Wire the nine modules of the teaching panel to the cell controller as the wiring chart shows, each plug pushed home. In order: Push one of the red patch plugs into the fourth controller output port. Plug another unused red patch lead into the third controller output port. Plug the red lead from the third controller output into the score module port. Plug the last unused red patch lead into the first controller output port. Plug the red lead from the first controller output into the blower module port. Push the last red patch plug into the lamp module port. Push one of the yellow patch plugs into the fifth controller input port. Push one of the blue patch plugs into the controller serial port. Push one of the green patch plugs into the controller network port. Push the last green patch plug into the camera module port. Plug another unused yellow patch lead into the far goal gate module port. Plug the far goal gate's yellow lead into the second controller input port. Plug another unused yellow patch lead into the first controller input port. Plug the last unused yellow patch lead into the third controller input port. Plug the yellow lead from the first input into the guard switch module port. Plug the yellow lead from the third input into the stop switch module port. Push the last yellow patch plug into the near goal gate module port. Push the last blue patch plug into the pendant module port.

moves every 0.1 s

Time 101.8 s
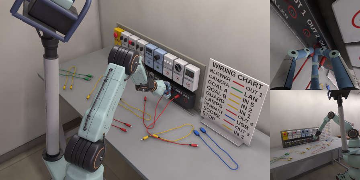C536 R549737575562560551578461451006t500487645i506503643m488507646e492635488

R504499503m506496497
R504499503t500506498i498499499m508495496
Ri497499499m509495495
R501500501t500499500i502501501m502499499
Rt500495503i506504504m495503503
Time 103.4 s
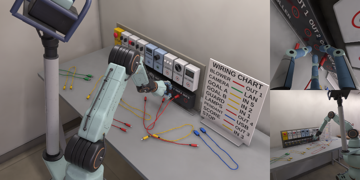C536 R548737574558560555581461457026t500480647i520512648m483510647e492634487

R489507492499486500500i498499499
R491511497499485500500t500501500i495497499m501500500
R493516500499484501500t500504498i494497498m505498498
R494517503499484501500t500501500i496498500m501500500
R495515504500485500500i498499500
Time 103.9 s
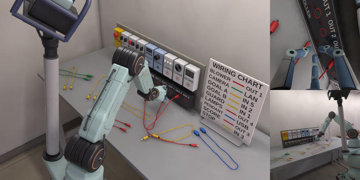C536 R543744573540561568590460482019t500483646i516510646m485509646e497635485

R496512504500487500500
R497509502500490501500
R498506501500493501500
R499504501
hold
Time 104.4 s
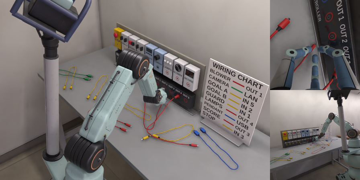C536 R541749575529561574592461497021t500481647i516509647m484509647e501638485

hold
hold
R504503506499497499500
R507507512499494499500
R507510512
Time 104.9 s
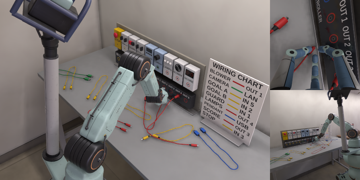C536 R543751578525562574592460502021t500481647i516509647m484509647e502640486

R504510507
R501508503
R500508501
R500507500
R500507499
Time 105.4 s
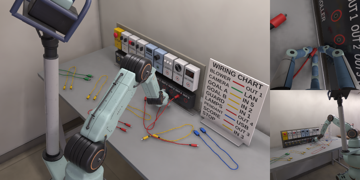C536 R543754579525561575592460502019t500483646i516509647m485510647e504644489

hold
Rt500497501m499499500
hold
Rt500495502
Rt500497501m499498500
Rt500504499i491495496m508494496
Rt500511495i483490490m516489491
Rt500515492i478487485m521487486
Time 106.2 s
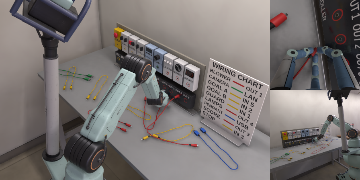C536 R543755579525561575592460502009t500487644i509505643m489509645e504645489

R501503500499500500500t500510495i488493493m514490491
Rt500508497i495497498m510489493
Rt500507497m507491495
Rt500506497i497499499m506492495
Rt500504498i499500500m504493497
Rt500501499i503502502m500495499
Rt500501500i504503503m499496500
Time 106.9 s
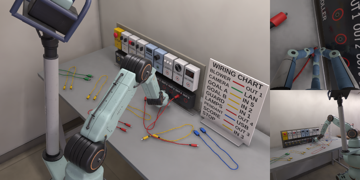C536 R543755579525562575592460502004t500488644i505503641m493509644e504645489

Rt500500501i505503503m498496500
Ri503502502m498496500
hold
Rt500498500i502501501m498497500
Rt500497501i503502502m497497501
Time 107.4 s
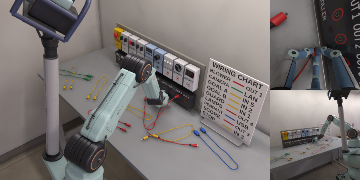C536 R543755579525562575592460502008t500488645i510506644m491510645e504645489

Rt500498501i501501501m499496500
R500502499t500501500i497498498m503494498
R500500499t500502499i495497497m504494497
R499496500t500503499m504494497
R498489500t500503499i498499499m502495498
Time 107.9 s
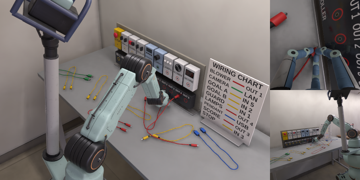C536 R543754579525562574592460502007t500487645i507504643m491509644e504644489

R498481498500503500500t500501500i502501502m499498500
R498478496500506500500i503502502
R498482495500510500500
R499489495500513500500m501498500
R500492495501515500500
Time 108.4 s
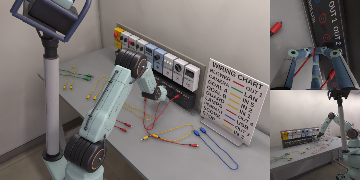C536 R543745577535562570591461489009t500486646i510506644m490509645e498637486

R500492495501515500500m502498499
R500492494500515499500
R500492494500515499500t500502499i499499499m503498498
R500493494500516500500t500503499i498499499
R501493494500516500500t500504498i497498499m504498498
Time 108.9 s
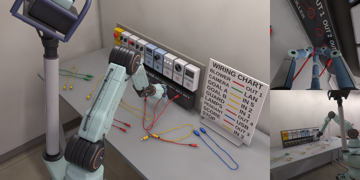C536 R543741574554561558584460464008t500486645i509505644m491509645e492634487

R502494496500514500500t500505498i497498499m504497498
R503495498500511500500t500502499i501500500m501498499
R506496502500507500500t500501500i502501501m499498500
R508498505500505500500
R506499504m500497500
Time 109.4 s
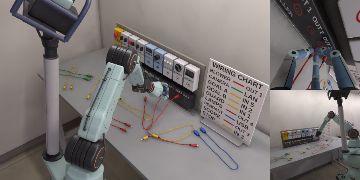C536 R546738573563561548577461449008t500487646i509505644m491509645e490634488

Rm501498500
hold
Rm502498499
hold
R502500501498500501500m502498499
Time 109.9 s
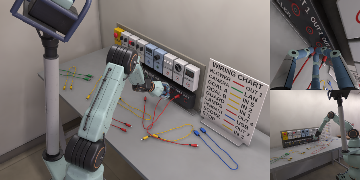C536 R546738573563561548576461449008t500487646i509505644m491509646e490635489

R504499502497500503500
R504498502496499504500
R504498502497499504500
R502499501498499503500
hold
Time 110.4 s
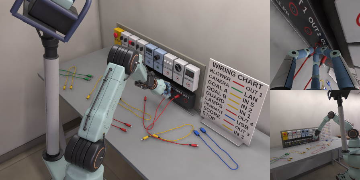C536 R548738574559567545579462452007t500488645i509505644m492508645e491634488

Rt500501500m500497500
Rt500502500i499499500m500497500
Rt500499501i501501501m498499501
Rt500502499i497498499m503497498
Rt500498501i502502502m497501501
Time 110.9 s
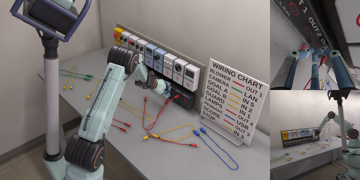C536 R548738574559567545579462452004t500489645i508505645m492505645e491634488

R500500500501501501500t500491501i508505502m491505502
R499499499503503502500
R497499497504505504500i507504501m493504501
R495500496506506506500
R494500496508508508500
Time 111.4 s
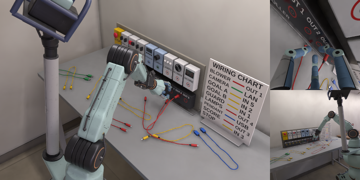C536 R546738573557568545578473443023t500480647i517510647m483510646e491633487

R494500496509509509500
R493500496509509509500
R493500496509509509500
R493500496510510509500
R495500497510510510500
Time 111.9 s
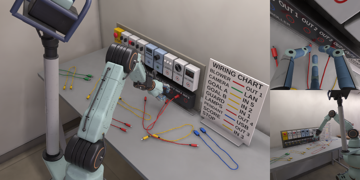C536 R543738571554569548568497427024t500480647i517510647m483510646e490631485

R497501497509509510500t500501500
R500502498509509509500
R501503499510510509500
R501503499510510509500
R502503499509510510500i499499500
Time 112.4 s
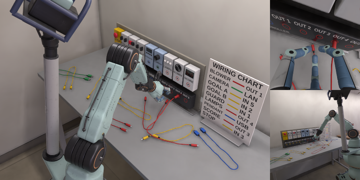C536 R542739570551570551552523418023t500481647i517510647m483510646e491630484

R502503500509509509500
R501503500510509509500
R500503500510510509500
R501502500509510509500t500501500m501499500
R501503500509509509500
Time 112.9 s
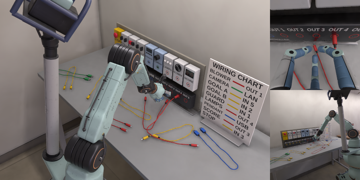C536 R543740570548569554531545416022t500481647i516509647m483510646e492631484

R501503499510509510500
R500503499510510510500
R500502500510510509500i499500500
R500502500510510509500
R501503500510509509500
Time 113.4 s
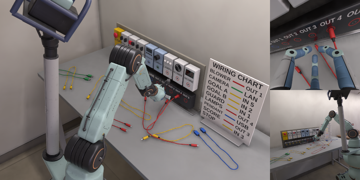C536 R543742570546566559506564423021t500482646i516509647m484509646e494632483

R501503499509509509500
R501503499509510510500t500502499i497498499m503499499
R501502499510510510500t500501500i500499500m501500500
R501504499510510509500
R501506499510510509500
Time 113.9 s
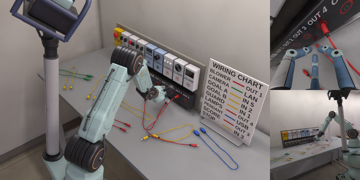C536 R544743570546564562480575437018t500483646i515508646m485509646e495633484

R500509499509509509500
R500511499507507507500i500501500
R500510500506505505500
R500509500505504504500
R500506500503503503500
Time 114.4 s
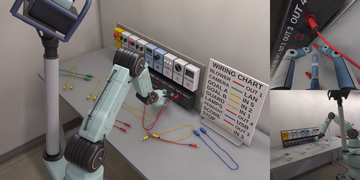C536 R544749570546561564465579450019t500483646i515509647m485509646e497636486

hold
hold
hold
R507505509500499500500
R512510518500498500500
R510512516
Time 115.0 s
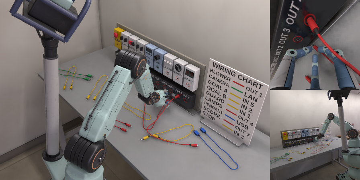C536 R546751574545561565465579450019t500483646i515509647m485509646e499640489

R505509509
R502508503
R500509501
R500508501
R500508500
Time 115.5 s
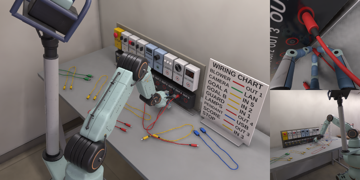C536 R548755576545561565465579450016t500483646i515506646m486506645e500644491

R500507500
Ri501506502m499505502
Ri502507502
Ri502508503m498507503
Rt500503500i498505502m502505502
Rt500504499i496503500m503503500
Rt500509496i490499496m510499496
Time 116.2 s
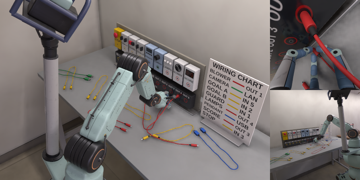C536 R547755576545561565465579450013t500485646i514503645m486504645e500645491

Rt500512494i484495492m516495492
Rt500511495i484496492m516496492
hold
Rt500508496
Rt500507496
Ri486497493
R500502500m514497493
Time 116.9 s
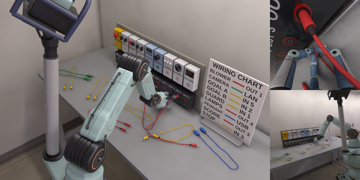C536 R548756576545561565465579450006t500490644i511501644m488502644e500645492

R499497500499502500500
R498490499500506500500
R497482498500510500500i485497492m515496492
R495478496500512500500t500504498i485496492m516496492
R494478494500515500500
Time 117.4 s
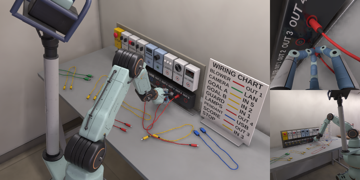C536 R546748574554561558457579456005t500492643i511502644m488502644e496640491

R494480493500516500500
R495483494500515500500t500503499m515497492
R497486496499512500500i485497492
R501488501499508500500t500502499i486497493m515498492
R504490504500505500500t500501499i487498494m513498493
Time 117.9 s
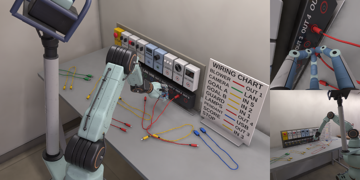C536 R545740573565561544449579466005t500492643i511502644m489502644e489636490

R504494503500503500500i488499494m512499494
Rt500499500i489499495
Rt500501500i487498494m513499494
Ri486498493m515498493
Rt500503499i485497492m516497492
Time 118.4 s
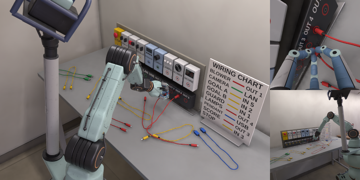C536 R546739573566561543448579467005t500492643i511503644m489503644e489636490

R502500501501499499500t500502499
R504499502501497498500t500500499i487498493m514499493
R504498503501496498500t500499500i488499494m512499494
R503498502501497498500i489500495
R502499501501498499500t500501500i485498493m515498492
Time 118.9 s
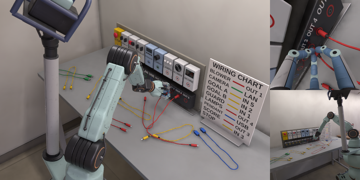C536 R548738574566559547452581466006t500491643i511503644m489503644e490636490

Rt500503499i484497491m517497491
Rt500506497i486495492m514496492
Rt500505497
Rt500503498i487497493m513496493
R501501502i487497494m512497494
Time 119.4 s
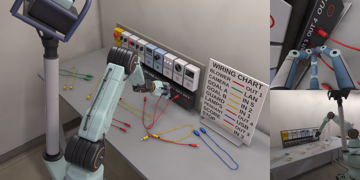C536 R548738574566558548452581466004t500493643i511502644m489503644e490636490

R501501503t500502499
R501501502i487497493m513497493
R501501501i486497493
R502501502
R503500503i487497493
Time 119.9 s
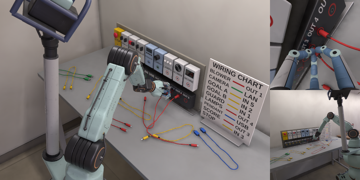C536 R549739575565559548452581466004t500493643i511503644m489503644e491637490

hold
hold
hold
R502500501
R504499501m514497493
R505499501
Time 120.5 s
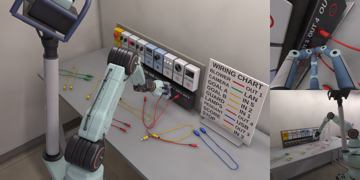C536 R549738575565559548452581466004t500493642i511503644m489503644e491637490

R504500502i486497493
R504500502
R504500503
hold
hold
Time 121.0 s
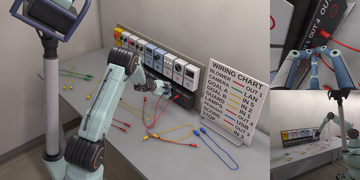C536 R549738576565559548452581466004t500493642i511503644m489504644e491637490

R503500501
R501500500t500501500i489497495m511497495
R501501500t500501500i496499499m504499499
Rt500499500i501501500m499501500
Rt500497500i503502500m497502500
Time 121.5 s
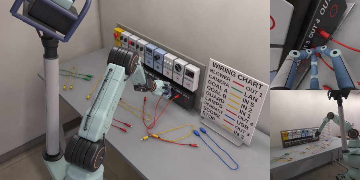C536 R549738576565559548452581466005t500493643i512504645m488504645e491637490

Rt500494500i504503500m496502500
Rt500487502i509507501m491507501
Rt500487503m491507501
Rt500489503i506505501m494506501
Rt500494502i502503501
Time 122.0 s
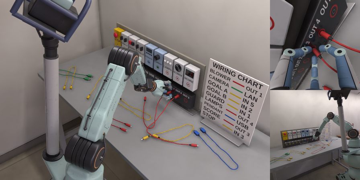C536 R550738576565559548452581466028t500481644i521511646m479511646e491637490

Rt500493503m500501501
R501500500500500499500t500492503
R500501500503499495500t500491503
R500503499506498492500t500491503
R500504500508498490500t500491503
